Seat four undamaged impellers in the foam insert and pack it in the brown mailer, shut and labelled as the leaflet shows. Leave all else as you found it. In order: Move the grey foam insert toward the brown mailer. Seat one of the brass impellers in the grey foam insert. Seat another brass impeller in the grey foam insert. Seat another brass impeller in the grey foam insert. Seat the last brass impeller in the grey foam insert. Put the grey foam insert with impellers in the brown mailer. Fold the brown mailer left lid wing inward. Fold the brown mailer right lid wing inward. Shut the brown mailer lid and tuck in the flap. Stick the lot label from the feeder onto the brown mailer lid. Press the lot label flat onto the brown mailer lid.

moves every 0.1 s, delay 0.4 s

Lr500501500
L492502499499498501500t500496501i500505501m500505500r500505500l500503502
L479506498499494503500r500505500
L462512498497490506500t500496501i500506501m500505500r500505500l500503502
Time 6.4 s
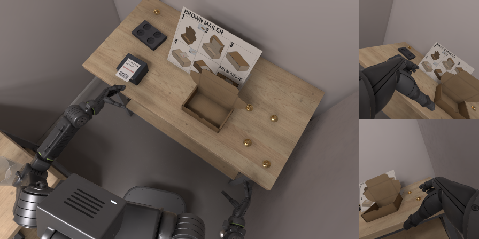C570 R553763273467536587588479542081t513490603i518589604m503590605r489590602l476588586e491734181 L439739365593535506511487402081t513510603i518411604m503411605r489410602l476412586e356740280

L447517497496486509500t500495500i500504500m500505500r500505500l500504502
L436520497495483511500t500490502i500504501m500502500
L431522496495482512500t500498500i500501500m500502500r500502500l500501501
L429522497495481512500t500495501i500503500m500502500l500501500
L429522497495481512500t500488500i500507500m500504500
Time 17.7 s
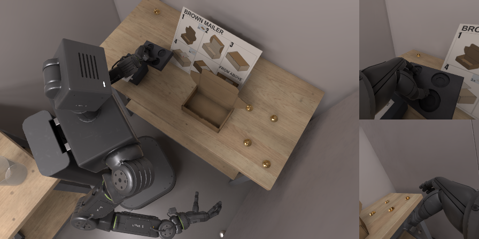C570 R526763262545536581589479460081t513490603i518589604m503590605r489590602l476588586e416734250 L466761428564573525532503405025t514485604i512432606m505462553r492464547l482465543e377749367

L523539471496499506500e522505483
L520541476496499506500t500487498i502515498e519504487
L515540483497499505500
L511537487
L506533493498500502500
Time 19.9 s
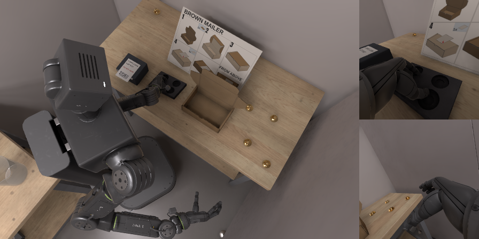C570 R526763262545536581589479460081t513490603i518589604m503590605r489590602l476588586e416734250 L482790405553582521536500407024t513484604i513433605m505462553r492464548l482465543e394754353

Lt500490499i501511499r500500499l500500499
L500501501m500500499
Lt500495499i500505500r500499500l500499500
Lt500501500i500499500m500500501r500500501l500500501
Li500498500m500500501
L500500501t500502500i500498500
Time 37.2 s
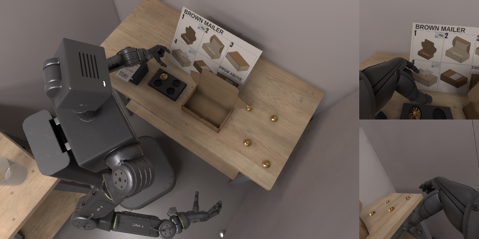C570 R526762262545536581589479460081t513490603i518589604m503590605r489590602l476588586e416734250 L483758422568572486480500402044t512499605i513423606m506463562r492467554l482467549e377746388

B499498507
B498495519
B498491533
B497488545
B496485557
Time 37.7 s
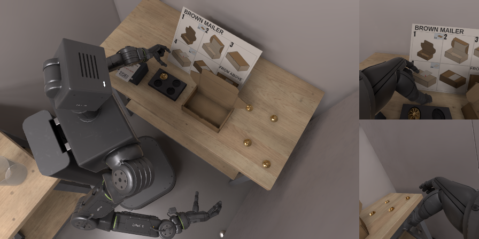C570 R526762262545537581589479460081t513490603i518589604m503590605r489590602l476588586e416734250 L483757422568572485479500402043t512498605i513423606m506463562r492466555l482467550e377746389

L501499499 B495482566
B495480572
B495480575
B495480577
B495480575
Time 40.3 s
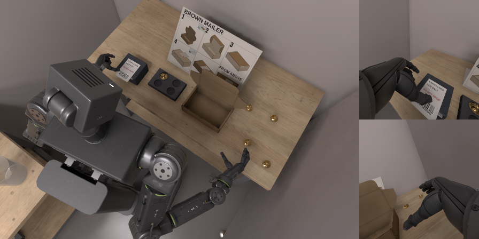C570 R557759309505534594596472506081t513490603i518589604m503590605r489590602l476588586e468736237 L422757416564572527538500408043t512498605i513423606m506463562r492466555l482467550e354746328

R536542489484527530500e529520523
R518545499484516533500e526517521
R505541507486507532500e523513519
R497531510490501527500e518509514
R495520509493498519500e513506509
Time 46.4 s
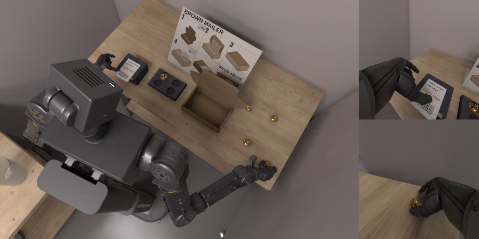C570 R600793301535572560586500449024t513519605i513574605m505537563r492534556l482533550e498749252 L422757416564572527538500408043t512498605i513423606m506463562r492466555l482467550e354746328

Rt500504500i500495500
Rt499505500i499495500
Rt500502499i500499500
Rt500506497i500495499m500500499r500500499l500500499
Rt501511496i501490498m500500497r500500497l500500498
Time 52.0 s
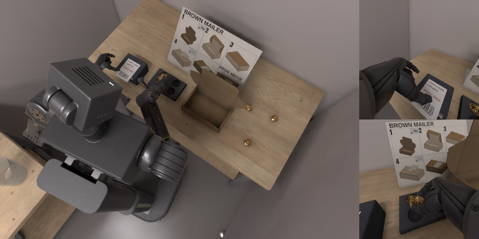C570 R472779406474572564593500537012t513527604i513565605m506538553r492535547l482535543e488757298 L422757416564572527538500408043t512498605i513423606m506463562r492466555l482467550e354746328

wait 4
R501498498
hold
hold
R500499498
hold
R500499498
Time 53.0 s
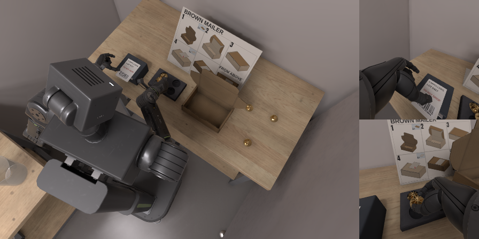C570 R471782406473572564592500538012t513527604i513565605m506538553r492535547l482535543e489757299 L422757416564572527538500408043t512498605i513423606m506463562r492466555l482467550e354746328

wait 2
R499502498
R497505497
R495508496
R493511495
R494512496
R496512497
R498510498
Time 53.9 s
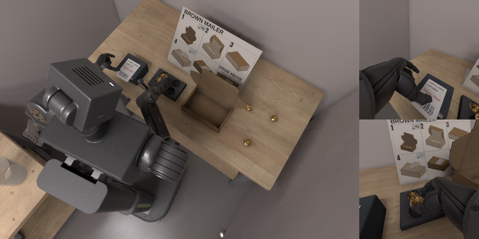C570 R470783406473572564592500538012t513527604i513565605m506538553r492535547l482535543e489757298 L422757416564572527538500408043t512498605i513423606m506463562r492466555l482467550e354746328

R500508498
R500505498
hold
hold
hold
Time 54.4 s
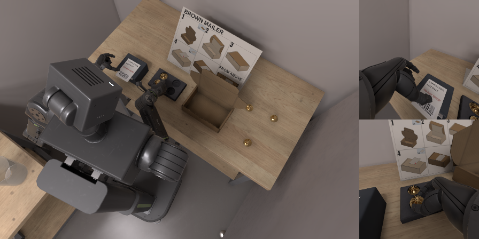C570 R468787405473572564592500538012t513527604i513565605m506538553r492535547l482535543e488757298 L422757416564572527538500408043t512498605i513423606m506463562r492466555l482467550e354746328

Rt500508498i501490499r500501500
R501499499t500503499i500496499
Rt500499500i500501500r500499500
Rt500499500r500499500
Rt500498500i500501500
R500499499t500498500i500502500
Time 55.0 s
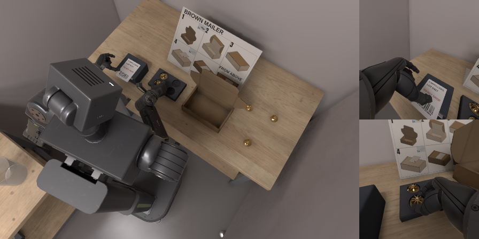C570 R468789405473572564592500538012t513527604i513565605m506538553r492536547l482535543e488757298 L422757416564572527538500408043t512498605i513423606m506463562r492466555l482467550e354746328

Rt500494500i500505500
Rt500481500i500510500m500499504r500499503l501498502
Rt500478500i500511500m500498506l500499504
Ri500506500m500499506r500499506
Rt500494500i500501500m500500505l500500502
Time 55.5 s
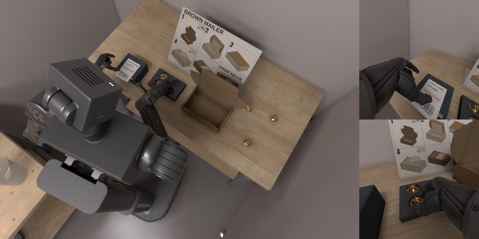C570 R468788405473572564592500538015t513525604i512567605m506538553r492535547l482535543e488757298 L422757416564572527538500408043t512498605i513423606m506463562r492466555l482467550e354746328

Ri500497500r500500502l500500501
Rt500501500i500497500m500500502r500500502l500500501
R501498499l500500501
R501495499r499500502l501499503
R501486499
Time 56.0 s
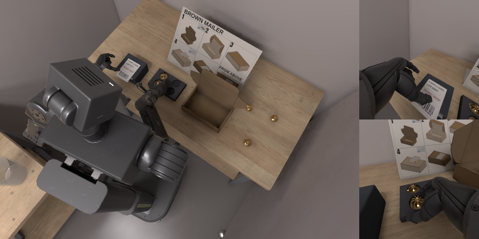C570 R468788405473572564592500538042t513503604i512578605m506536560r492534553l482534546e488757298 L422757416564572527538500408043t512498605i513423606m506463562r492466555l482467550e354746328

R501475498r500500501
R510467491500502500500e507501494
R523463482500503500500
R537468471500505500500
R548475463500507500500
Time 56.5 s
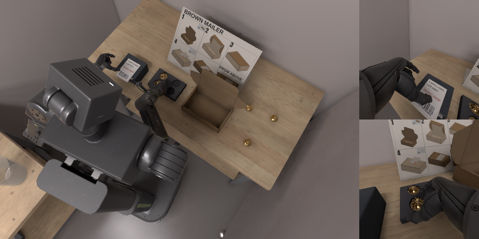C570 R468786405473572564592500538039t513504604i512575605m506536562r491534555l482533550e488757298 L422757416564572527538500408043t512498605i513423606m506463562r492466555l482467550e354746328

R555483458500508500500e528501461
R558487456501509500500e530498458
R558490456501509500500e520496454
R559491456500509499500e516493452
R559492455500509499500e517490453
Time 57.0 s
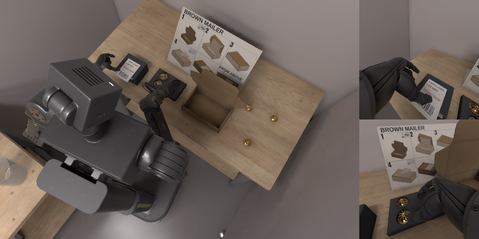C570 R480774396477572565594501533039t513504604i512575605m506536562r492534556l482532550e492758291 L422757416564572527538500408043t512498605i513423606m506463562r492466555l482467550e354746328

R560493455500509499500e523487454
R560495455500509499500e527484454
R560496455500509500500e528480455
R560497455500509499500e528477455
R559498455500509499500e528473456
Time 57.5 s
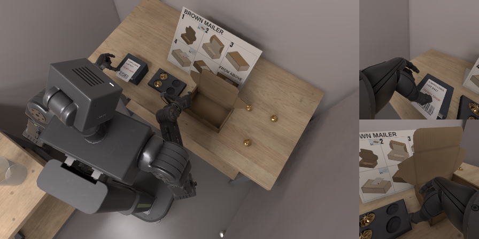C570 R502770379484572568597501522039t513504604i512575605m506536562r492534556l482532550e501756274 L422757416564572527538500408043t512498605i513423606m506463562r492466555l482467550e354746328

R559500455500509499500e526470457
R559502456500509500500e523468459
R559503456500509500500e520467461
R559505456500509499500e516467464
R559507456500510499500e513468468
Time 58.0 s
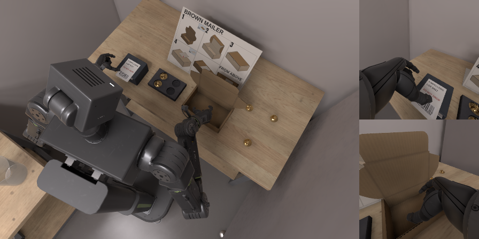C570 R526769362492572569599500511039t513504604i512575605m506536562r492534556l482532550e512748256 L422757416564572527538500408043t512498605i513423606m506463562r492466555l482467550e354746328

R559509456500510499500e509470471
R559512456500510499500e506473476
R558514457500509499500e503477480
R555518458500509499500e500483485
R551521461500509500500
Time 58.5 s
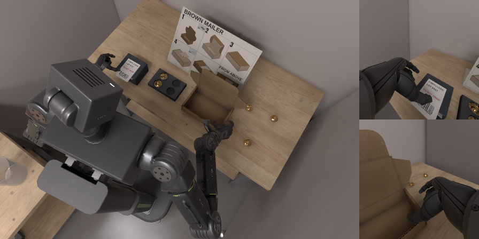C570 R549771344500572569600501499039t513504604i512575605m506536562r492534556l482532550e520735240 L422757416564572527538500408043t512498605i513423606m506463562r492466555l482467550e354746328

R539525470
R523526481
R510521491
hold
hold
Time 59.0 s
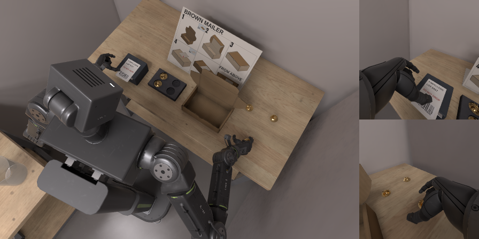C570 R571778328508572569599500488039t513504604i512575605m506536562r492534556l482532550e522726232 L422757416564572527538500408043t512498605i513423606m506463562r492466555l482467550e354746328

hold
hold
R500500500
hold
hold
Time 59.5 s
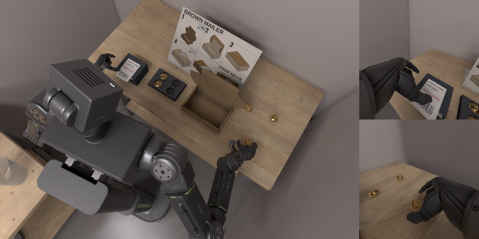C570 R575784325510572569599500486039t513504604i512575605m506536562r492534556l482532550e520728233 L422757416564572527538500408043t512498605i513423606m506463562r492466555l482467550e354746328

R500500501
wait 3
R502505501t500501500i500498500
R505511503t500505500i500494500
R508515504
R509516504t500504500i500494500e504509511
R510516504t500504500i500495500e504508511
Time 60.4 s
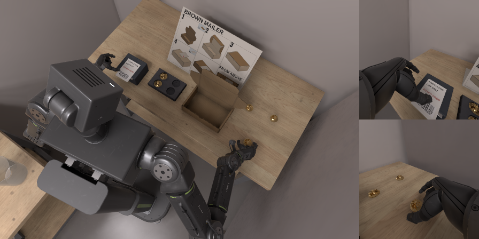C570 R575784325510572569599500486039t513504604i512575605m506536562r492534556l482532550e520729233 L422757416564572527538500408043t512498605i513423606m506463562r492466555l482467550e354746328

R509516504t500504500i500495500e504508511
R507512503t500504500i500495500
Rt500504500i500495500
R501502500t500504500i500495500
Rt500504500i500495500
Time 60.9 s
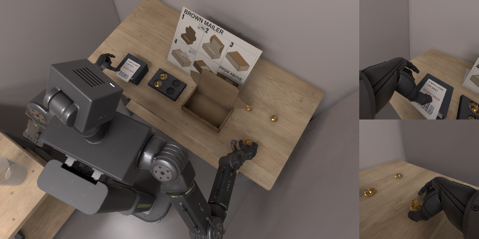C570 R578790327510572569599500486030t513509604i512567605m506536562r492534556l482532550e521732237 L422757416564572527538500408043t512498605i513423606m506463562r492466555l482467550e354746328

Rt500504500i500495500
Rt500504500i500495500
Rt500504500i500497500
Rt500502500
Rt500506499i501493498m500500499r500500499l500501499
